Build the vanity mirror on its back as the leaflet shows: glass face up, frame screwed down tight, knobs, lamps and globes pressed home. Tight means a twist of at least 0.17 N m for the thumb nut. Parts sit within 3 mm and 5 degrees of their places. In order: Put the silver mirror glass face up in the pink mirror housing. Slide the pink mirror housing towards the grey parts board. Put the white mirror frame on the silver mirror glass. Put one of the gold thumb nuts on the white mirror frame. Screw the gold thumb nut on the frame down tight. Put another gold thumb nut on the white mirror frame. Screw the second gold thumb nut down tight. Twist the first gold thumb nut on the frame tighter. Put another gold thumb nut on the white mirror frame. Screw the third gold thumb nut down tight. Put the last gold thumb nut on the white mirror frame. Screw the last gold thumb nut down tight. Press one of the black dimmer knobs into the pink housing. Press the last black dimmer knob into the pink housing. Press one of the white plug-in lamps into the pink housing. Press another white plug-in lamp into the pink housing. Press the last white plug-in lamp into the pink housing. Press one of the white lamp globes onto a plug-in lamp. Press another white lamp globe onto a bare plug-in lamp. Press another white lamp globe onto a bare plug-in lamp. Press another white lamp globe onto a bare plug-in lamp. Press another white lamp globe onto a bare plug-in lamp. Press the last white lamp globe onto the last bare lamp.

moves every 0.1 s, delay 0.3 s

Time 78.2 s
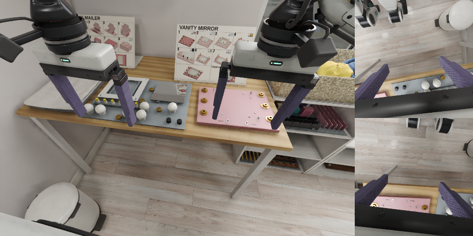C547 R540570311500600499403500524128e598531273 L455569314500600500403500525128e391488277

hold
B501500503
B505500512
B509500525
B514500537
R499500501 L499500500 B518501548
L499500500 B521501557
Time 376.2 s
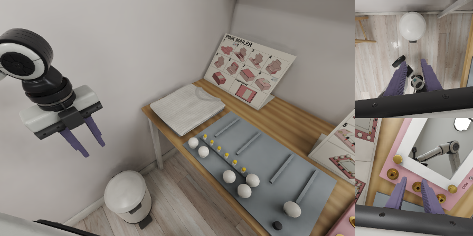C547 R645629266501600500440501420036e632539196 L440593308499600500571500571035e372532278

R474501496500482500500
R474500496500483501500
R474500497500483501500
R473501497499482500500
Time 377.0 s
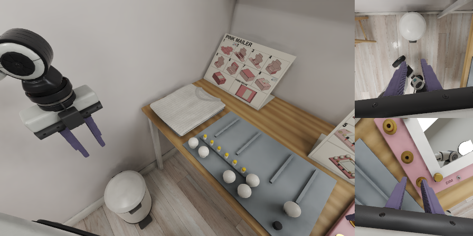C547 R620630263501600500494500400036e632537193 L440593308499600500571500571035e372532278

R475500496500483500500
R474500496500482500500
R474500496500482500500
R474500496500482500500
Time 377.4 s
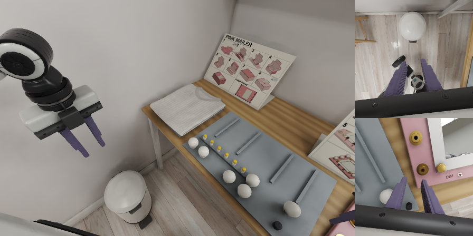C547 R610630262501600500518500402036e632537194 L440593308499600500571500571035e372532278

R474500497500482501500
R474500497500483501500
R474500496499483500500
R475501496500483500500
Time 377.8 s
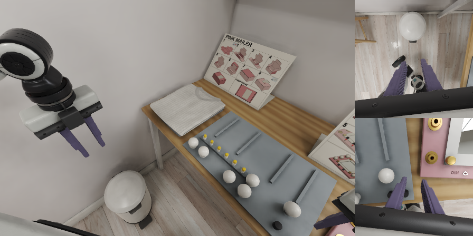C547 R598629260501600501545500410036e632540196 L440593308499600500571500571035e372532278

R478503497500485500500e500511511
R482505498500488500500
R490508499500493500500
R496510498
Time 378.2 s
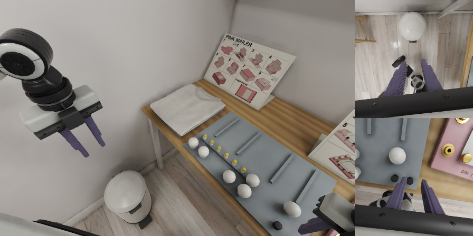C547 R587630259501600501566500425036e632546200 L440593308499600500571500571035e372532278

R500506500
R500502500
hold
hold
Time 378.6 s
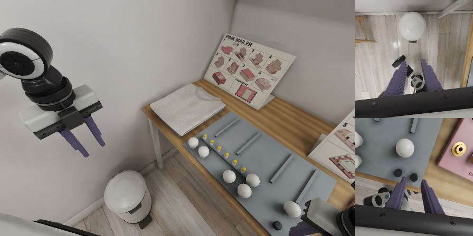C547 R583633258501600501573500431036e632550203 L440593308499600500571500571035e372532278

hold
hold
R500500501
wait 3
R501504500
R502509500
R501512500
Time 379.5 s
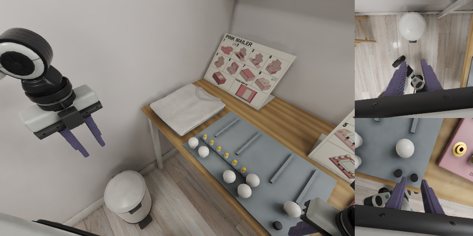C547 R583633259501600501572500431036e632550203 L440593308499600500571500571035e372532278

R501513500
R501513500
R500513499
R500510499
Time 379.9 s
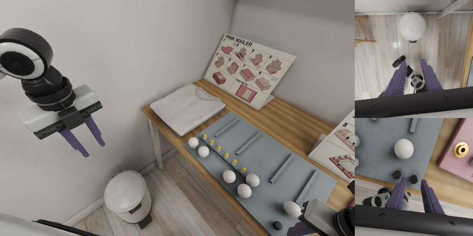C547 R583637259500600501572500431036e631551203 L440593308499600500571500571035e372532278

R500507500
R500504501
hold
hold
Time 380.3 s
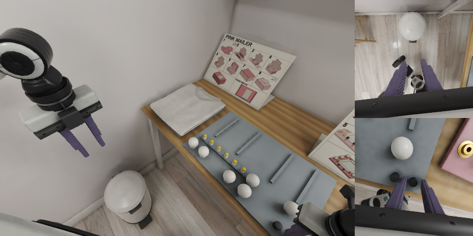C547 R584642258500600501572500431036e631554204 L440593308499600500571500571035e372532278

R500500499500500500464
hold
R500500500
hold
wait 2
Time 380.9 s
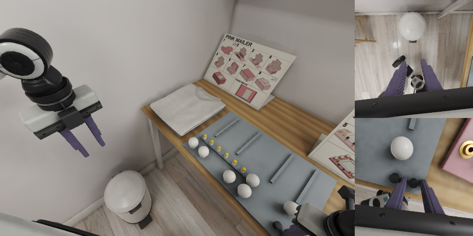C547 R583643258500600501572500431036e631554204 L440593308499600500571500571035e372532278

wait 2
R500493500
R500486500
R501478499
R503474497
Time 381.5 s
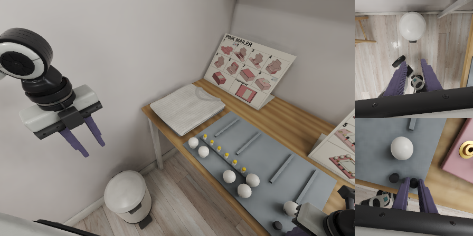C547 R584643259501600501572500431021e631554204 L440593308499600500571500571035e372532278

R514478490500502500500
R525484482500503500500
R531491477500504501500
R535496475499504501500
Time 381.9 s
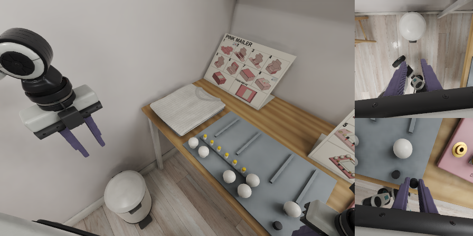C547 R585633257501600501572500431021e632546199 L440593308499600500571500571035e372532278

R536499473499504500500
R536499472500504500500
R535498471500504500500
R534498470500504499500
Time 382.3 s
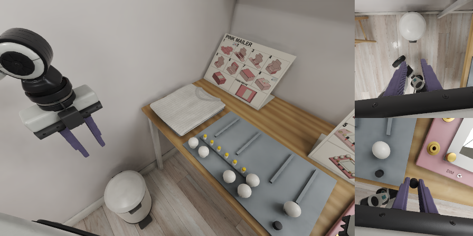C547 R599629247500600501568500427021e629525185 L440593308500600500571500571035e372532278

R532499468500504499500e483473482
R531499467500504500500
R531498467499504500500
R530499466499504500500
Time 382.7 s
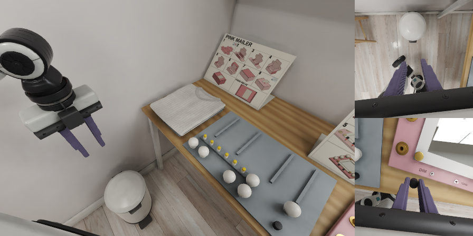C547 R614629233500600501563500423021e621510176 L440593308500600500571500571035e372532278

R528501469500504499500
R524502473500503499500
R515505484
R506507494499501500500
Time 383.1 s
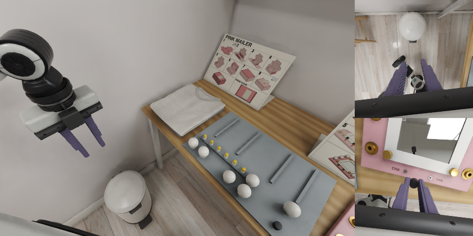C547 R628629218500600501558500419021e615502171 L440593308500600500571500571035e372532278

R501505499
hold
hold
hold
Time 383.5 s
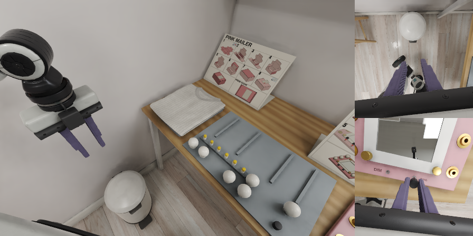C547 R633631213501600500556500417021e615503171 L440593308500600500571500571035e372532278

hold
R500503500
R500507500
R499510500501500501500
R500511500
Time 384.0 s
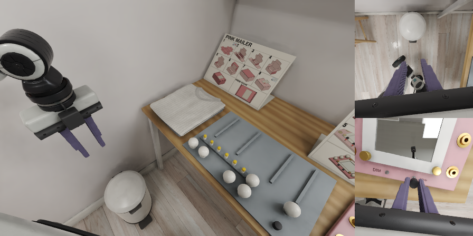C547 R633631213501600500556500417021e615503171 L440593308499600500571500571035e372532278

R501509500
R500507499
R500505500
R500504501
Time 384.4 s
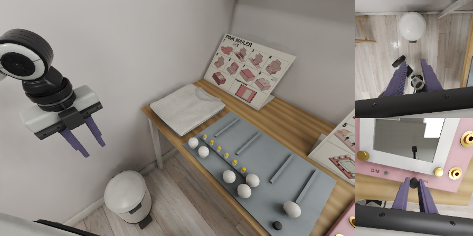C547 R633635213500600501556501417021e617505173 L440593308500600500571500571035e372532278

R500504500
R500504500
R500504500
hold
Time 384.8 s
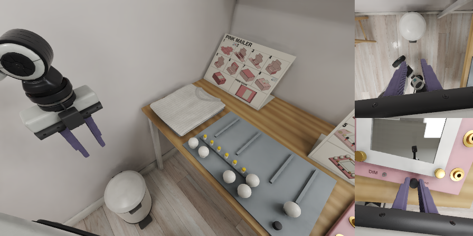C547 R633638213500600501556501417021e618507174 L440593308499600500571500571035e372532278

R500501500
hold
hold
hold
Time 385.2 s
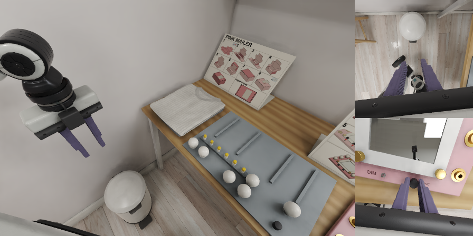C547 R633639212500600501556501417021e619508174 L440593308499600500571500571035e372532278

R500501501
R500502501
R500502500
R500502500
R500503500
R500503501
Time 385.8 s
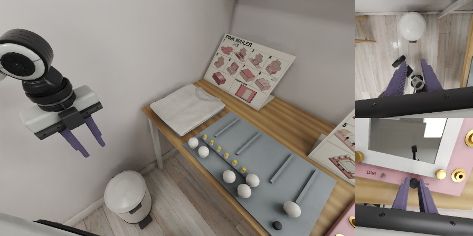C547 R633640212500600501556501417021e619508175 L440593308500600500571500571035e372532278

hold
hold
R500504501
R500505500
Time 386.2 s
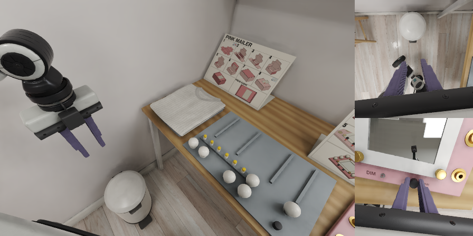C547 R633640212500600501556500417021e620508175 L440593308500600500571500571035e372532278

R500506500
R500507500
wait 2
R500506501
hold
R500504501
R500503500
R500501500
R500500501
R500499501
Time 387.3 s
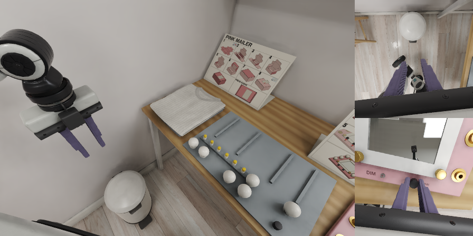C547 R633640212500600501556500417021e620508175 L440593308500600500571500571035e372532278

R500498501
hold
hold
R500498501501500500515
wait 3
R499500499
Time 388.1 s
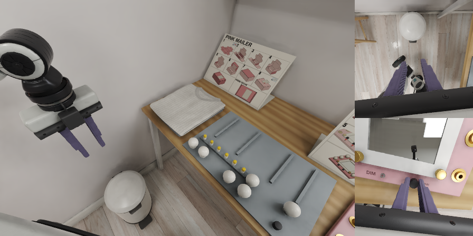C547 R633640212500600501556500417021e619508175 L440593308499600500571500571035e372532278

hold
R500497500e498500496
R499491500e495497494
R496485502500499500500
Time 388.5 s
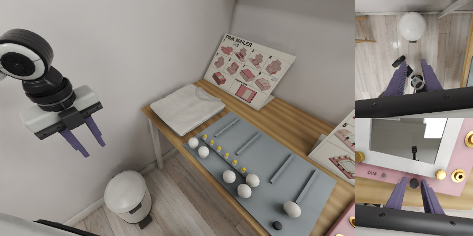C547 R633639213500600501556501417036e619508174 L440593308499600500571500571035e372532278

R491481508
R483483517500498500500
R472492526500497500500
R466498532499497500500
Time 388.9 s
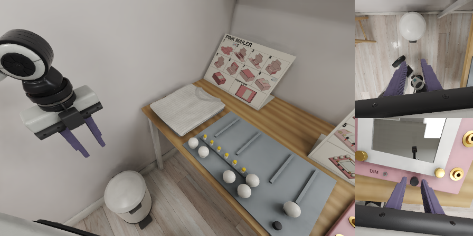C547 R632636213500600501557501418036e617506172 L440593308499600500571500571035e372532278

R465500534499496500500
R465500535500496501500
R464500534501496501500
R464500534501496500500
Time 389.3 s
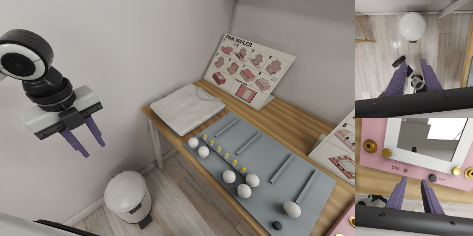C547 R619631226500600500560500420036e620508176 L440593308499600500571500571035e372532278

R464500535500497500500
R463500535500497500500
R463501534500496500500
R463500533500496500500
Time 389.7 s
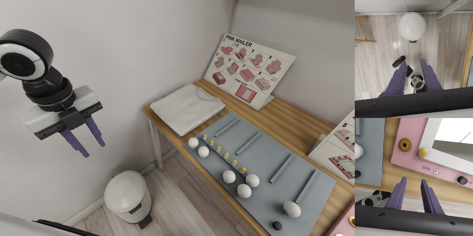C547 R604631241500600501565500424036e628523184 L440593308499600500571500571035e372532278

R464500533501496500500
R466501532501496501500
R469503530500497501500e492540543
R477505523500498500500
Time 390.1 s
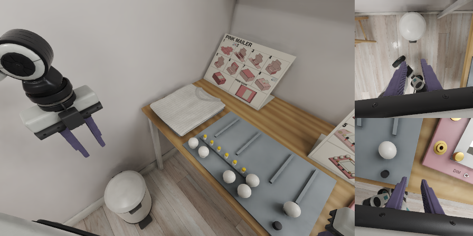C547 R587631256500600501569500428036e632547201 L440593308499600500571500571035e372532278

R489508511
R497508502
hold
hold
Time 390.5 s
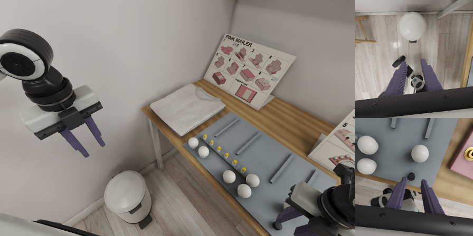C547 R576632268500600501572501431036e629560214 L440593308499600500571500571035e372532277

R500501499
hold
R500502500
R500505500
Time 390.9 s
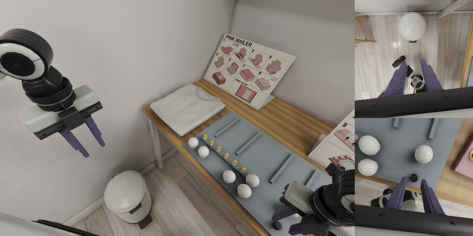C547 R576634268500600501572501431036e629561214 L440593308499600500571500571035e372532278

R500510500
R500513500
R501514500
R500513500
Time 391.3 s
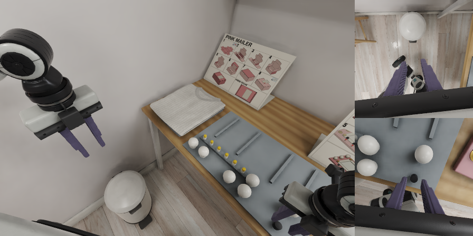C547 R576635268500600501572501431036e629561214 L440593308499600500571500571035e372532278

R500511500
R500508501
R500505501
hold
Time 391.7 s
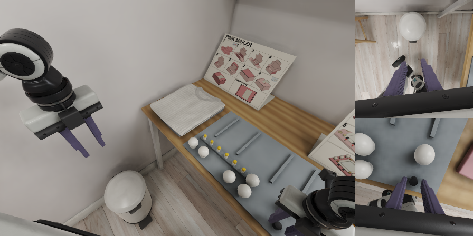C547 R576641268500600501572501431036e628564214 L440593308499600500571500571035e372532278

hold
hold
R500499500500500500464
hold
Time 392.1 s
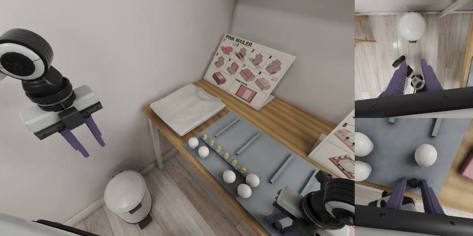C547 R576643268500600501572501431036e628564214 L440593308499600500571500571035e372532278

R500500500
hold
hold
hold
hold
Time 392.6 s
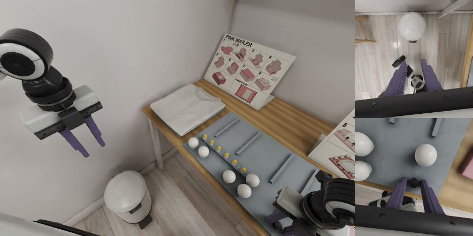C547 R576643268500600501572501431021e628564214 L440593308499600500571500571035e372532278

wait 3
R500493500
R501486500
R502478499
R505474496
R517478488500501500500
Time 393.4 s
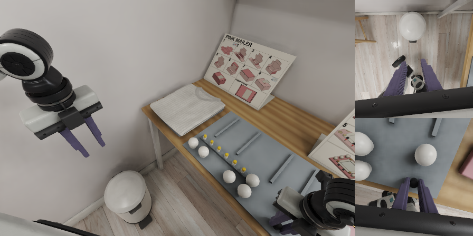C547 R576641268500600501572501431021e628563214 L440593308499600500571500571035e372532278

R528485480500503500500
R534492475500505500500
R538497473499505500500
R538499473499504500500
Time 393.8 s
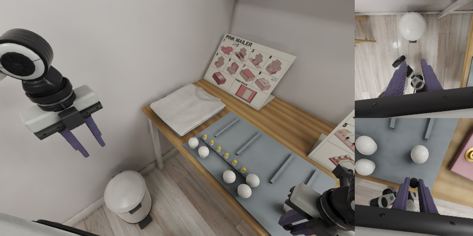C547 R581631264500600502571501430021e631552205 L440593308500600500571500571035e372532277

R538500473500504500500
R537499471500505500500
R535498469500505500500e485459472
R534498469500505500500
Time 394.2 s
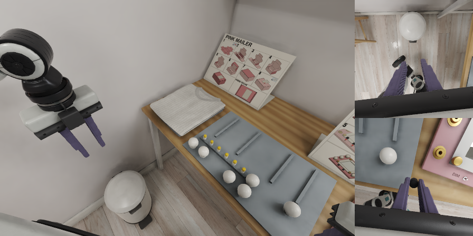C547 R595630254500600501567501425021e631536192 L440593308500600500571500571035e372532278

R533499469499505500500
R532501471499504500500
R528503475500504500500
R518505484
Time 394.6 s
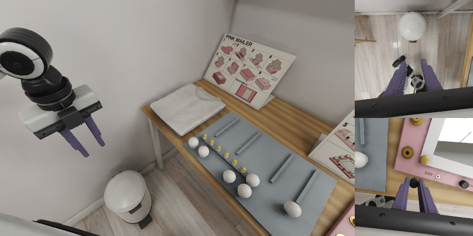C547 R611629240500600501561501421021e625517180 L440593308500600500571500571035e372532278

R507507494
R501506499499500499500
hold
hold
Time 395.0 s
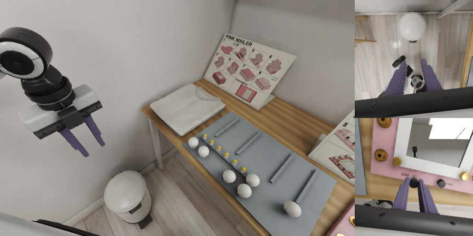C547 R622630230499600502556502417021e620509176 L440593308500600500571500571035e372532278

hold
R500502501
R500505501
R500508501
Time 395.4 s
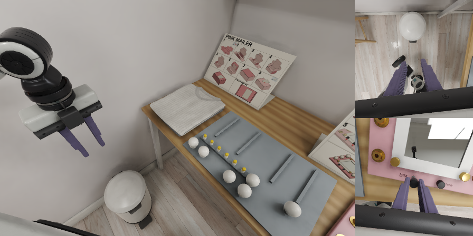C547 R623632229500600501556500417021e621510177 L440593308499600500571500571035e372532278

R500509501
R500507501
R500505501
R500505500
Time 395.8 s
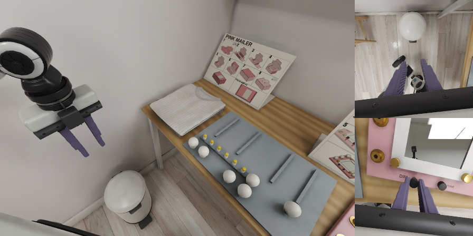C547 R623635230500600501556500417021e623512178 L440593308499600500571500571035e372532278

R500505500
R500504500
R500503500
hold
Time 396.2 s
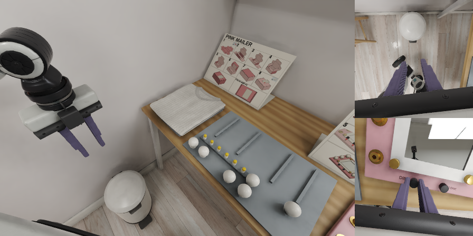C547 R623637230500600501556500417021e624514179 L440593308499600500571500571035e372532278

hold
hold
hold
R500501501
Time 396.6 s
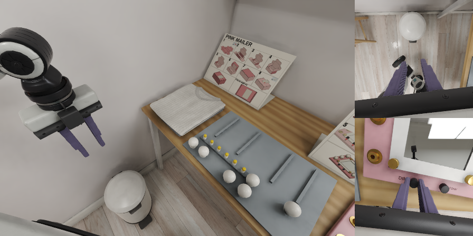C547 R623638230500600500556500417021e624514179 L440593308499600500571500571035e372532278

R500503501
R500504501
R500504501
R500504501
R500504501
hold
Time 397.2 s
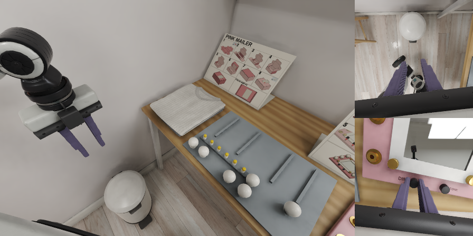C547 R623639230500600500556500417021e624515180 L440593308499600500571500571035e372532278

R500504502
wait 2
R500503501
R500501501
R500500501
R500499502
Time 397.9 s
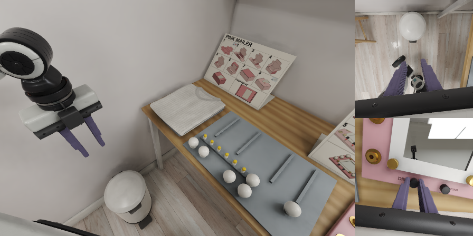C547 R623639230500600500556500417021e625515180 L440593308500600500571500571035e372532278

R500498502
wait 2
R500498501501500500514
hold
R500498502500500500500
R500499500
